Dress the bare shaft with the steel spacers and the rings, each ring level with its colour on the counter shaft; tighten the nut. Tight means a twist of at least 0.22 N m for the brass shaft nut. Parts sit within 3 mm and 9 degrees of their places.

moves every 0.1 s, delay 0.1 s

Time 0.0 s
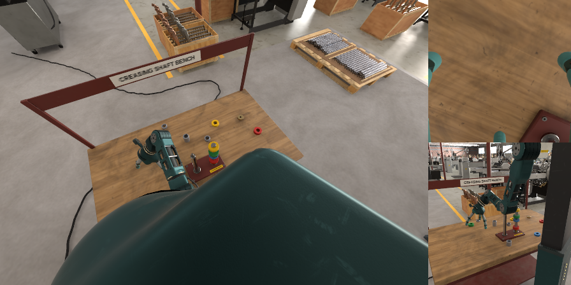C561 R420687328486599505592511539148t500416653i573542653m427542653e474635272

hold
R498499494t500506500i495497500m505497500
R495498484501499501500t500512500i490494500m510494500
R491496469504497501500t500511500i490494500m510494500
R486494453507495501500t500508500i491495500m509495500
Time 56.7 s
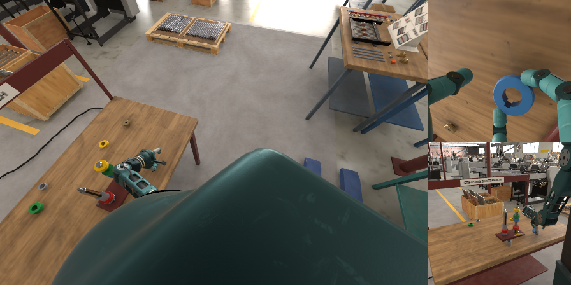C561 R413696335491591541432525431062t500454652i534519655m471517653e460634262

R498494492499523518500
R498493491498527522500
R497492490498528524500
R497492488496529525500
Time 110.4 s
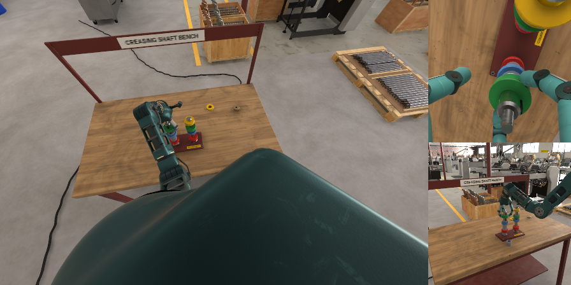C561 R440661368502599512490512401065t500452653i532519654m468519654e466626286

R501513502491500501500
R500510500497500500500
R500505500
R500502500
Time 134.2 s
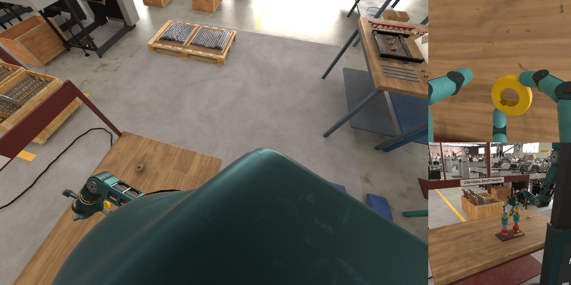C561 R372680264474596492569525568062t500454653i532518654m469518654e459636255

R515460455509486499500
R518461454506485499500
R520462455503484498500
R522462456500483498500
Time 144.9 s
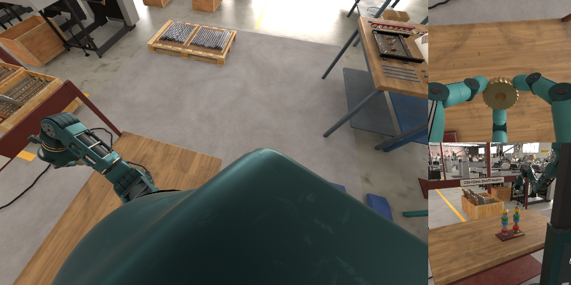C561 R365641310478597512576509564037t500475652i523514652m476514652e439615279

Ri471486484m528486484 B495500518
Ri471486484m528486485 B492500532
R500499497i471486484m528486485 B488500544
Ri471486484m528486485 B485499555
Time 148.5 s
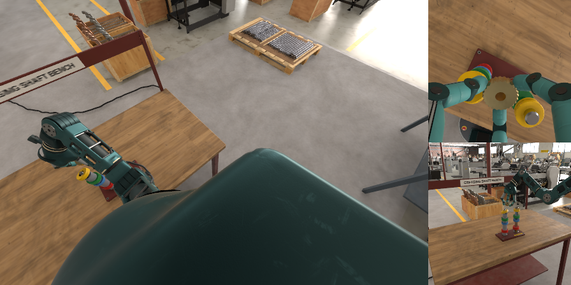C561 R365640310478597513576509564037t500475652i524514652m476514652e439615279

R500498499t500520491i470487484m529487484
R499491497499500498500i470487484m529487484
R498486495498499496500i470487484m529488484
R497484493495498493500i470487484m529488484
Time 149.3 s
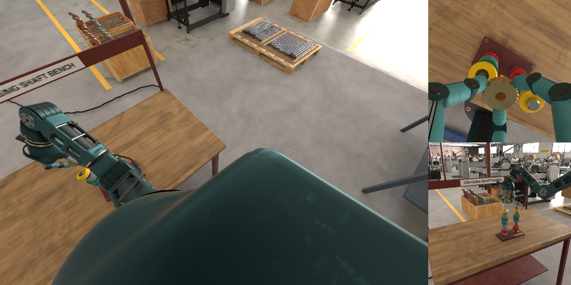C561 R365635306491600504575504567037t500475652i524514652m476514652e433606281

R508508493498499495500i470488484m529488484
R505506497499499497500i470488484m529488484
Ri470488484m529488484
Ri470488484m529488484
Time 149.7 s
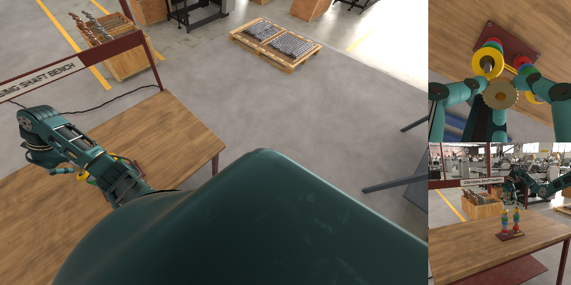C561 R368637303500600500572500569037t500475652i524514652m476514652e432606281

Ri470488484m529488484
R499500499i470488484m529488484
R494500496i470488484m529488484
R490502493501500500500i470488484m529488484
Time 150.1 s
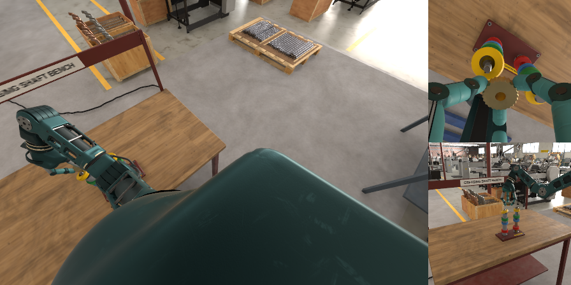C561 R368638303500600500572500569037t500475652i524514652m476514652e431606281

R488507492502500501500i470488484m529488484
R489511492502500501500i470488484m529488484
R494512495i470488484m529488484
R498512497501500500500i470488484m529488484
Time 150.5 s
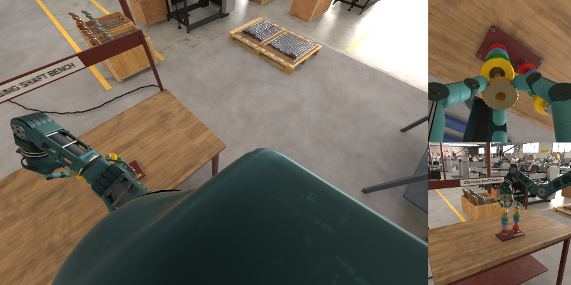C561 R363641300500600502572499569037t500475652i524514652m476514652e430606278

R499509500i470488484m529488484
R500505500i470488484m529488484
R499501501i470488484m529488484
Ri469488483m529488484
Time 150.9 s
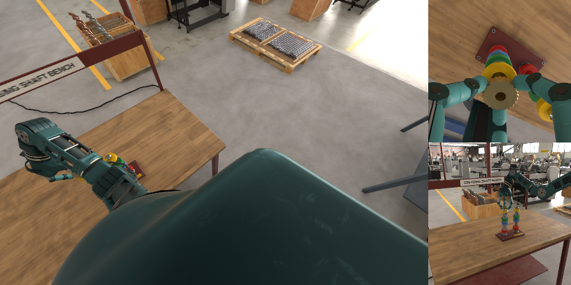C561 R363645299500600503572498569037t500475652i524514652m476514652e430607277

R499499501i469488483m529488484
R500499501i470488483m529488484
R501499501i470488483m529488484
R502500500i470488484m529488485
R501500499i470488484m529488484
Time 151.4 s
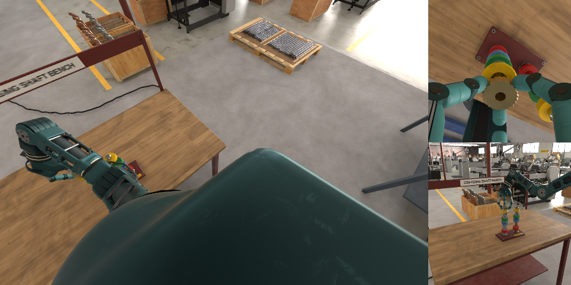C561 R363645299500600503572498569037t500474652i523514652m476514652e430607278

R500499498i470488484m529488484
R498499498i470488484m529488484
R498500500i470488484m529488484
R499502500i470488484m529488484
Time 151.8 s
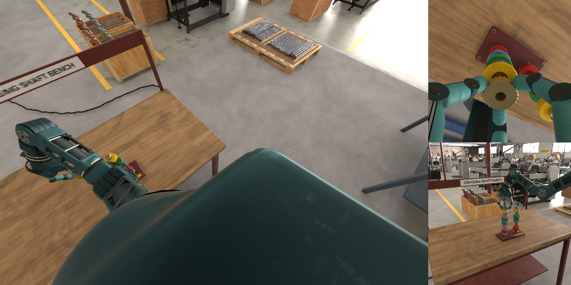C561 R363645299500600503572498569037t500475652i524514652m476514652e430607277

R500505501i470488484m529488484
R500507500i470488484m529488484
R500506500500503500500i470488484m529488484
R500504500500512500500i470488484m529488484
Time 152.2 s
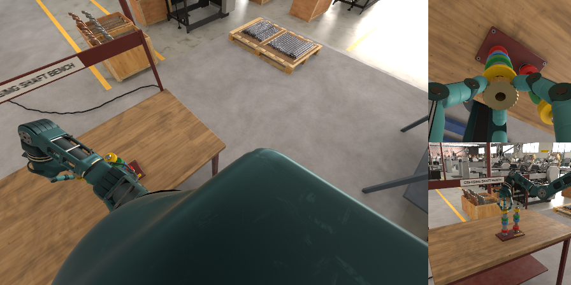C561 R363647299500600503572498569037t500475652i524514652m476514652e430608277

R500502501500522500500i470488484m529488484
R500502501500532500500t500519492i470488485m529488485
R499502501500539500500i470488484m529488485
R500502501500542500500i470488484m529489485
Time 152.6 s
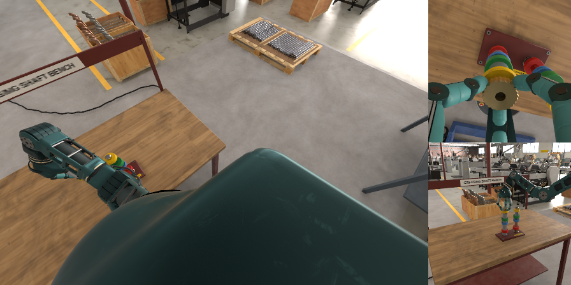C561 R363647300501600503590498545037t500474652i523514652m476514651e432611275

R500502501500541501500i470488484m529489485
R500501501500533501500i470488485m529489485
R500501501501524500500i470488485m529489485
R499502501501513500500i470488484m529489485
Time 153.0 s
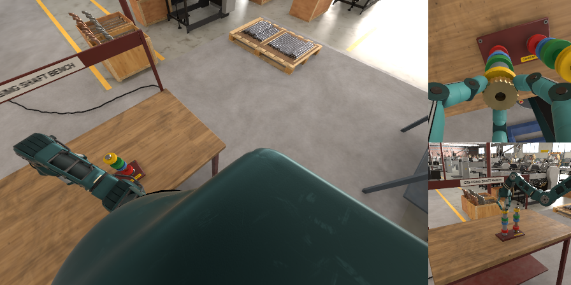C561 R363647300502600501599499489037t500474652i523514652m476514651e434615270

Ri470488484m529489485
Ri470488484m529489485
Ri470488484m529489485
R500502501t500514494i478491490m521491490
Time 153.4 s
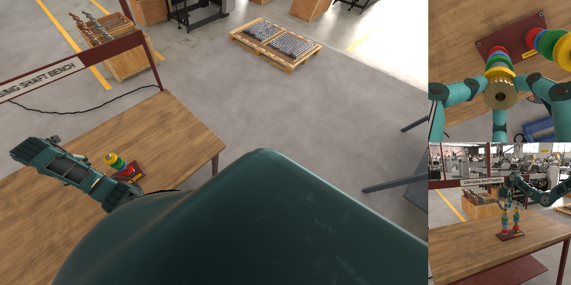C561 R363647300502600502598499478037t500475652i523514652m476514651e433616269

R501502501499500501500t500504499i493497498m507497498
R503502501498500502500t500499500i501500500m500500501
R503503505498500502500t500499500m499500500
R502504509t500499500i501501500m499501500
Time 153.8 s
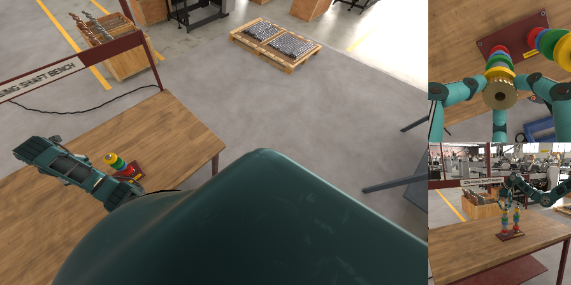C561 R363647300500600500598500478040t500472653i525514653m474515652e434616269

R501502512t500499499i502501500m499500499
R501502513t500493499i506503500m498501499
R500503514t500488500i510506500m494503499
R499503514t500484500i513508500m490506499
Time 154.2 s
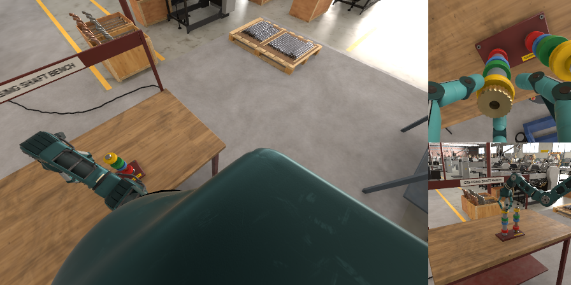C561 R363648304500600499598500478054t500467652i528516652m464521653e434616272

R499503514t500483500i515509500m487507499
R500503513t500483500i516509500m485509499
R499503512t500483501i516509500m483510499
R496502512t500483500i516509500m481511498
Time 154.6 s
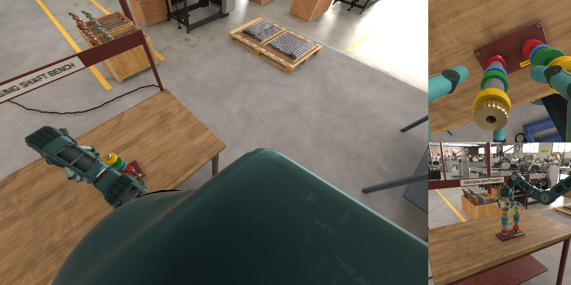C561 R363649309500600499598500478103t500443653i549528653m443533651e434614274

R486501516t500482500i516509500m483510498
R476500519t500484500i515509500m490506501
R471499517t500485500i514508499m496502502
R473498514m504498505
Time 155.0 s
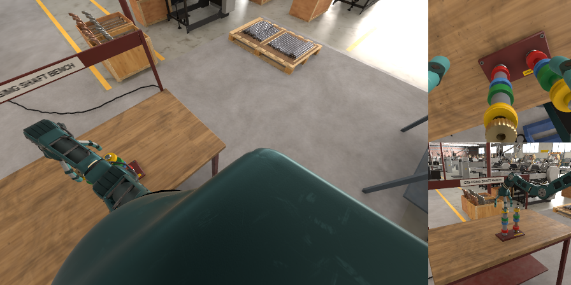C561 R356649315500600499598500478148t500423653i567538653m418547647e430607278

R482497516t500495499m511494507
R493498518m511493506
R507498516t500499500m508495504
R518498511m505497502
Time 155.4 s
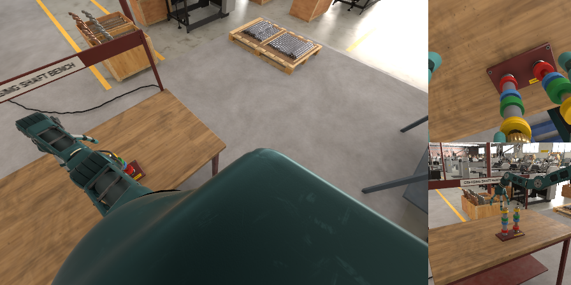C561 R351648321500600499597500478148t500416652i573542652m428542653e424594282

R527500504
R531502497m496502498
R527504490m493504497
R520504485m490506496
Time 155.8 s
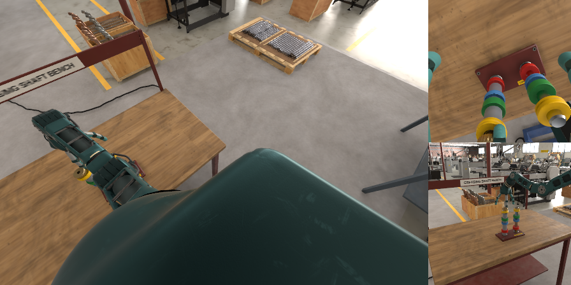C561 R361648323499600500597501478145t500415653i573542652m436537656e430603282

R507505482m489507496
R494506482m490506496
R481505486m493504497
R472501493
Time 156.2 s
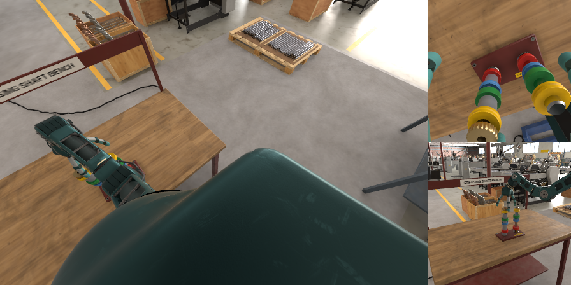C561 R362649317500600499598500478148t500415653i573542652m423544651e433610279

R469498502m503498502
R471497510m509495505
R480497516m512493506
R492497518m512493506
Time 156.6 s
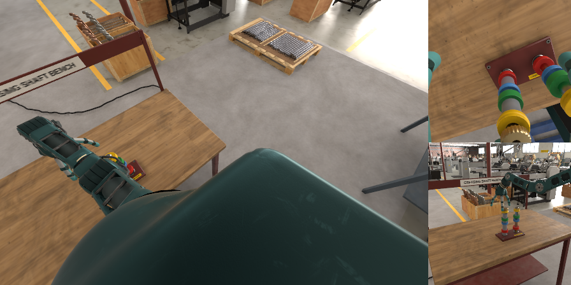C561 R351649318500600499598500478148t500415653i573542652m420546649e426600281

R507497516m509495504
R518498512m506497502
R527500505
R531502497m496502499
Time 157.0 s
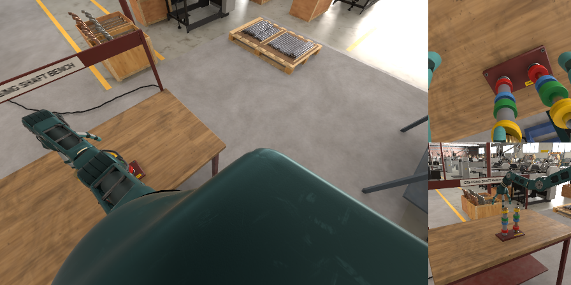C561 R355648324499600500597501477146t500415653i573542652m435537655e426596283

R528503490m493504498
R520504485m490506496
R506503483m489506496
R493502484
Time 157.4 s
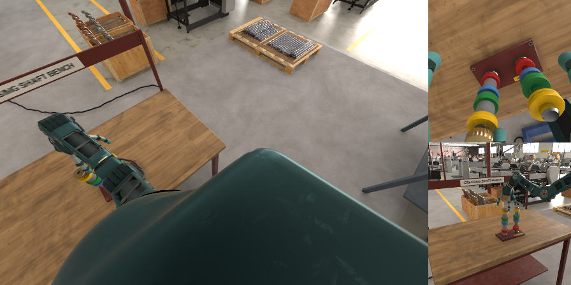C561 R364649320499600500598501478148t500416653i573542652m430540654e434609280

R482501488m498501499
R472499494
R467497502m505497502
R469497510m511494506
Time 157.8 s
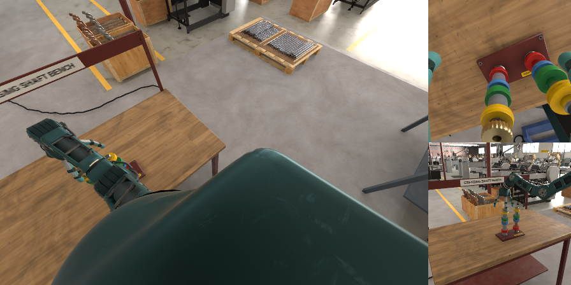C561 R356649315500600499598500479148t500415653i573542652m417548647e430607279

R479497517m514492507
R492497520m515492507
R508497518m510494504
R519497512m501499501
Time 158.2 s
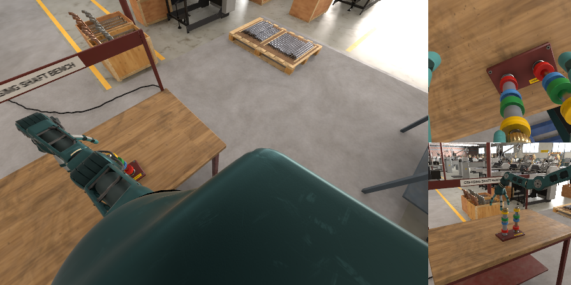C561 R351648321500600499598500478148t500415653i573542652m430540654e424594282

R526500505m496502499
R529502498m491505497
R526504490m488507495
R520504484m486508494
